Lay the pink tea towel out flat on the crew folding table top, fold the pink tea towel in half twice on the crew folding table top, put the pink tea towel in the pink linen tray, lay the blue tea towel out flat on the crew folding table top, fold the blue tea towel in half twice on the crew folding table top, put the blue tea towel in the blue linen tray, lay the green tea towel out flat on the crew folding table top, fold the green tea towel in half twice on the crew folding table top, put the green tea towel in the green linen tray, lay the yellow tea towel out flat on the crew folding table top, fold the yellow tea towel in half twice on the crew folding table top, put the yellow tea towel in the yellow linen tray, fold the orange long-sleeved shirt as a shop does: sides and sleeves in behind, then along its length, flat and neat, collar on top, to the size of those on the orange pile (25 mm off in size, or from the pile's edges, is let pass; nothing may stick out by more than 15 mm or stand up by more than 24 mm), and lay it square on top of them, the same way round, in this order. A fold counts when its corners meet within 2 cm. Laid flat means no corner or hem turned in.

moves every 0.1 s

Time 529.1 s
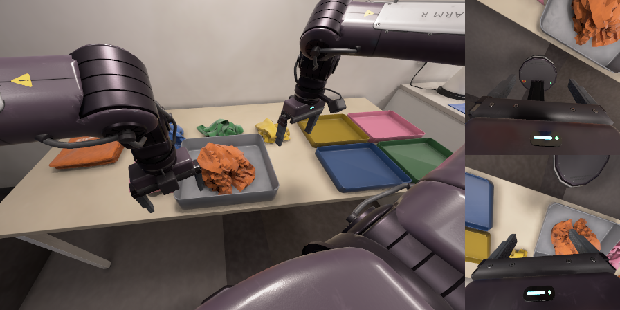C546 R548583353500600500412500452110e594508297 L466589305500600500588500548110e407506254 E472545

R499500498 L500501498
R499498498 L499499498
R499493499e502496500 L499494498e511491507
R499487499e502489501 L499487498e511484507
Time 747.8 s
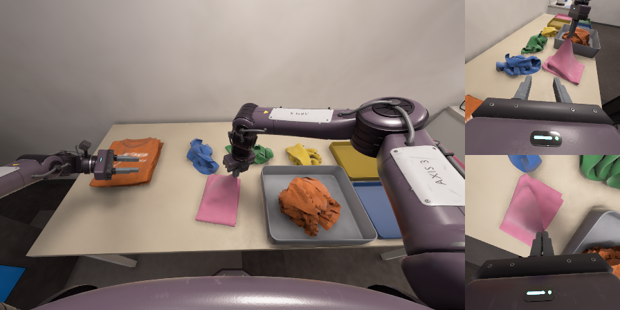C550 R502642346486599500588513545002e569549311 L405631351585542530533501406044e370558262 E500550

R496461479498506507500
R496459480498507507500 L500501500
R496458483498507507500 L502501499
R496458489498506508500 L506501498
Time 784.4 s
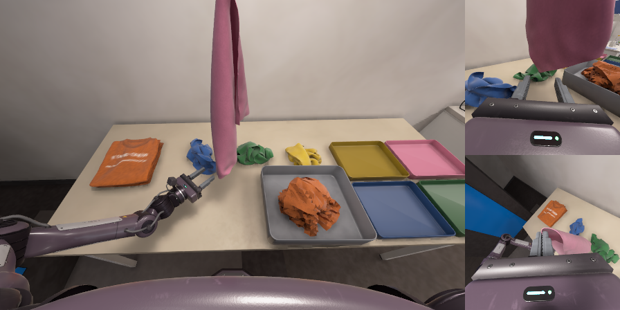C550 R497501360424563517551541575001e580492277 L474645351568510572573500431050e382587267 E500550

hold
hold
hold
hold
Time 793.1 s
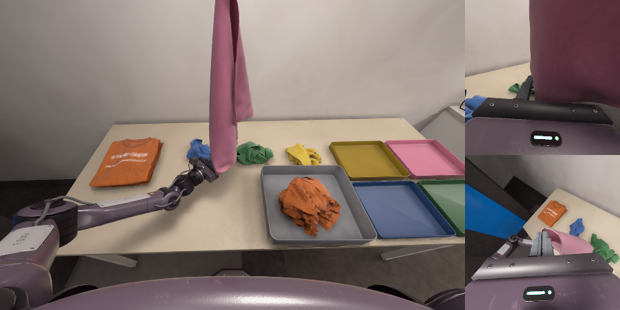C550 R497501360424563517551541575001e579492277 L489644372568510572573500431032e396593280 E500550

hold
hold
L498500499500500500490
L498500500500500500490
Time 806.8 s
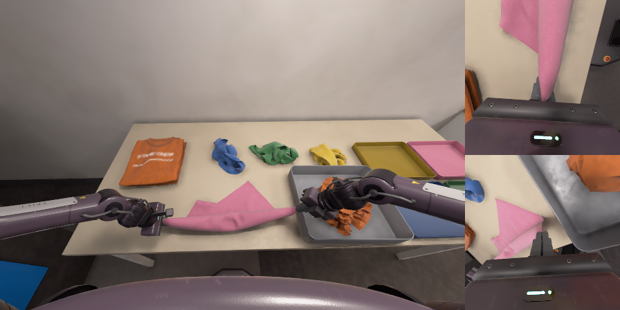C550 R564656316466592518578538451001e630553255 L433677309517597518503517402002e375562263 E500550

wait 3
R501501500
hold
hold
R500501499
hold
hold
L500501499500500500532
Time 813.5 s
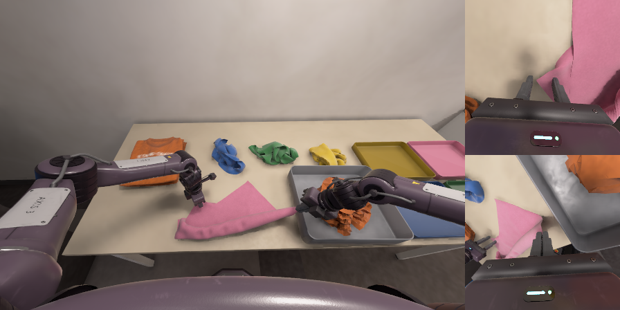C550 R564656316466592518578538451001e629553255 L460686337500600500544500410039e411577299 E500550

hold
L499502499500500500494
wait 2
L499502499501500500504
hold
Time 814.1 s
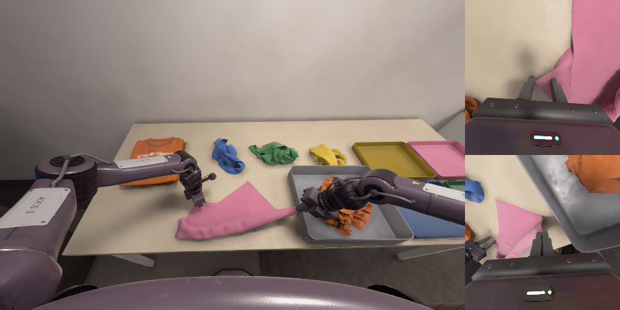C550 R564656316466592518578538451001e629553255 L460686337500600500544500410033e411577299 E500550

hold
L499502500500500500494
L499502499
L499502498500500500494
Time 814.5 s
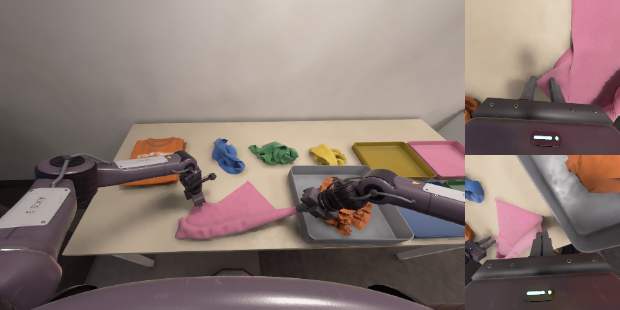C550 R564656316466592518578538451001e629553255 L461686337500600500544500410027e411577299 E500550

hold
L499502498501500500495
L500502497
L500503496500500500494
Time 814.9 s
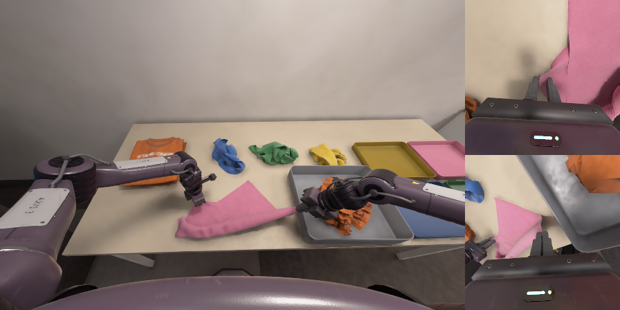C550 R564656316466592518578538451001e629553255 L461686336500600501544501410016e410577299 E500550

hold
L499502497500500500497
L500502496e501496502
L500503496500500500495
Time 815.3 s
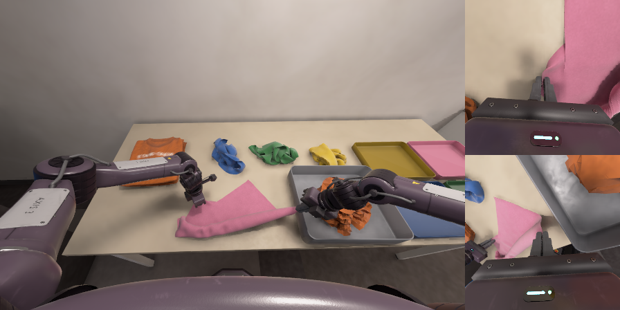C550 R564656316466592518578538451001e629553255 L461686335500600500544500410005e411577299 E500550

hold
L499502496
L499503496
L500503496
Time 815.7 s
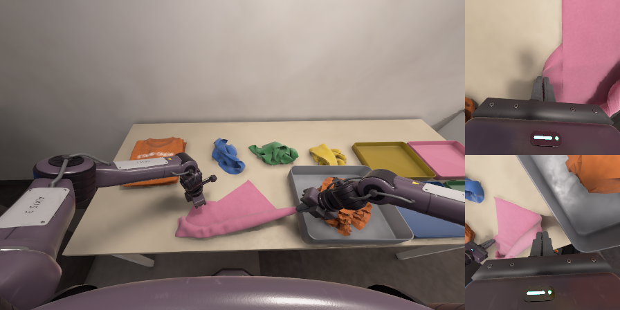C550 R564656316466592518578538451001e629553255 L462687334500600500544500410002e410577299 E500550

hold
hold
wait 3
R499499500 L498500498500501500500
R499497501 L498496499
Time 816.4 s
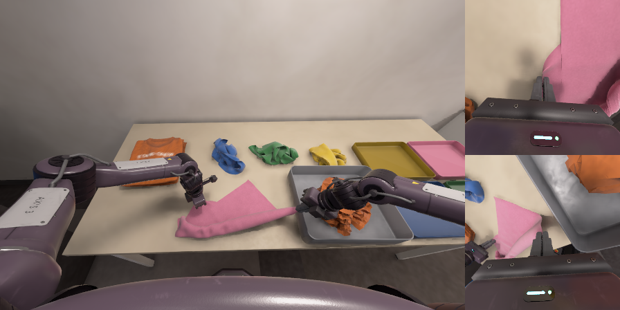C550 R564656316466592518578538451001e629553255 L462686334500600500544500410002e410577299 E500550

R498494504501501500500 L497490501500501500500
R497492506 L497484503500501500500
R497491507501500499500 L497480504500502500500
R497490508502501499500 L497478505500502500500
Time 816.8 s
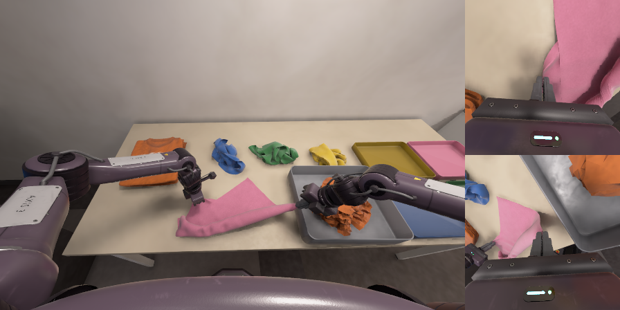C550 R563653319466592519578539451001e629553255 L461680335500600500542500409002e408573299 E500550

R496488511502503500500 L496476505501503499500
R496485514501504501500 L495473506503504499500
R496481518501506501500 L492469509505504498500
R496479522501509501500 L491465511507505497500e481478493
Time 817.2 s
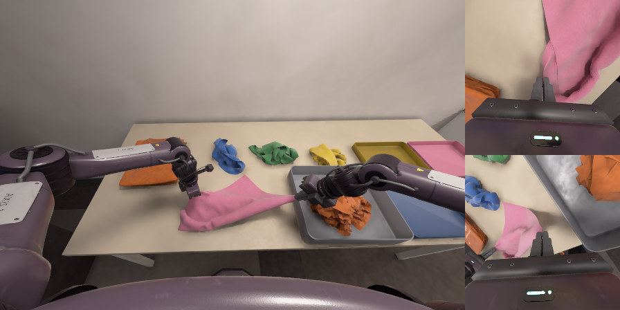C550 R562646325467591523574541447001e629552256 L459667338502600505537504407002e402567297 E500550

R495477524501510501500 L490463512507506497500
R495476525501509502500 L490462511507506497500
R495476524500509502500 L490461512507506497500
R496477524500510501500 L491461512507506498500
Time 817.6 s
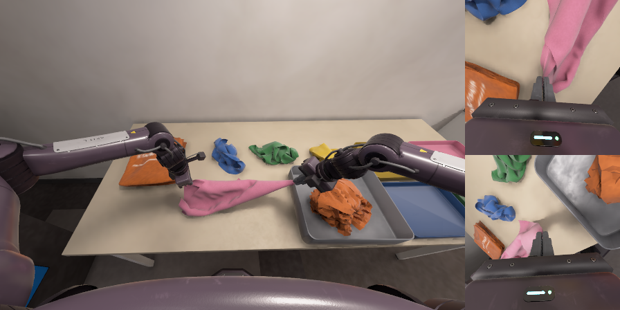C550 R560635336468590529565543437001e628550261 L455650344507599515530512405002e393558292 E500550

R496478525501510501500 L491462512507506498500
R496478525501510502500e494490515 L491463512508506497500
R497476523501509502500e494489515 L492463513508505497500e488483489
R497473521501509502500e494491513 L493462513507504498500
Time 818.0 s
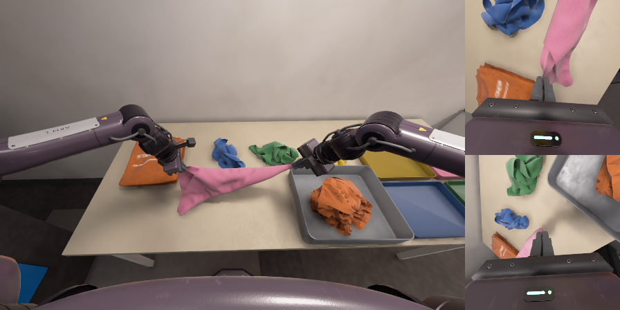C550 R559625347470589534554545429001e626547267 L451633350513596525522522405002e387552285 E500550

R498471519502509502500e494491511 L494461514507504499500
R499470518502508502500e495491509 L494461515507503499500
R499468518502508502500e494490510 L493461517507503498500
R499467519502508502500e493489511 L492463517506502498500
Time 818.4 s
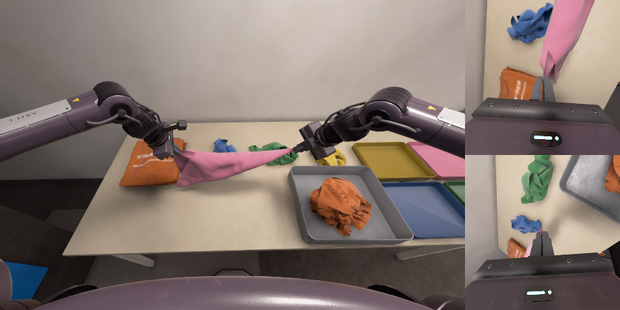C550 R558612356472587540543548424001e624544270 L448616357516592535518532407002e384547282 E500550

R500467518502508502500e492488511 L492463517506502499500
R499467517502508502500 L492462516507503499500
R499467517502508502500 L493462515507502499500
R499468516502508502500 L494462515507502499500
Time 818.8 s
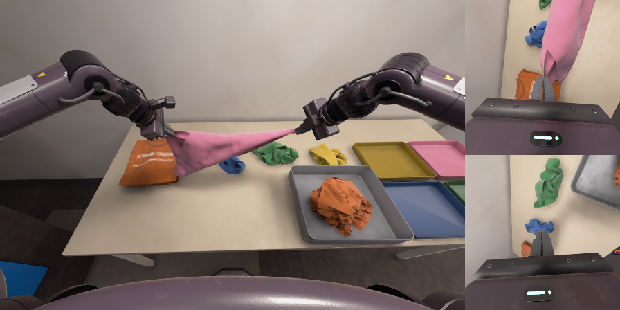C550 R558596364475585545532552421001e621538273 L445599364519588543515540410002e383542279 E500550

R500469516502508502500 L494464515507502499500
R500472515501507502500 L495468513506502499500
R499479511501505501500 L496477509505502499500e502490500
R499489506501504500500 L498486505503501500500
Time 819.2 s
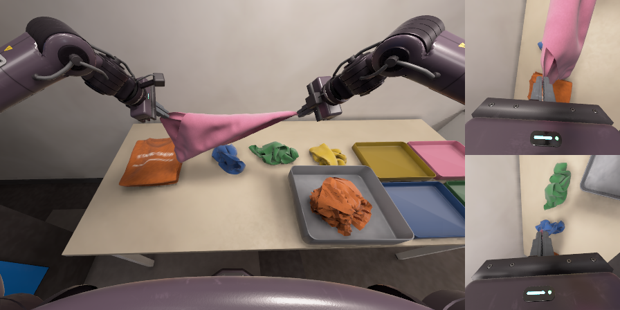C550 R558584371477584549522554419001e618534277 L443585370522584549513547413002e383539278 E500550

R499495502 L499493501
L500498499
hold
hold
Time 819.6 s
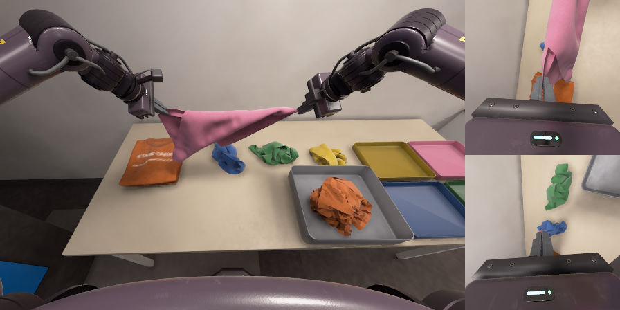C550 R557583372478584550521554419001e617534278 L443583371522584550513548413002e383538278 E500550

hold
hold
R501501498
hold
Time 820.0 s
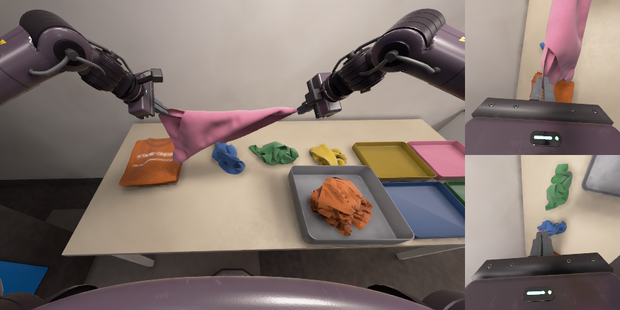C550 R557583372478584550521554419001e618534278 L443583371522584550513548413002e383538278 E500550

hold
hold
hold
hold
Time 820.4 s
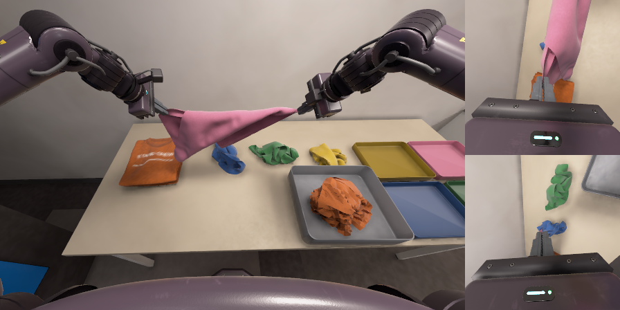C550 R557583372478584550521554419001e618534278 L443583371522584550513548413002e383538278 E500550

hold
hold
hold
hold
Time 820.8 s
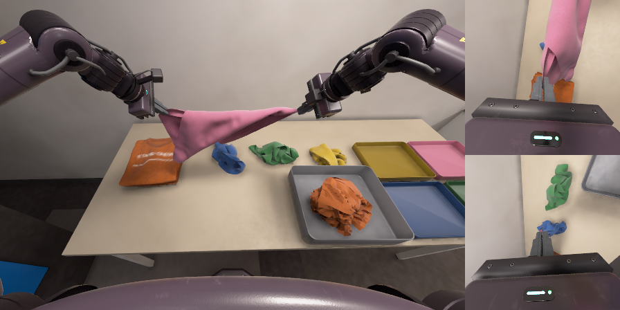C550 R558583372478584550521554419001e618534278 L443583371522584550513548413002e383538278 E500550

hold
hold
hold
hold
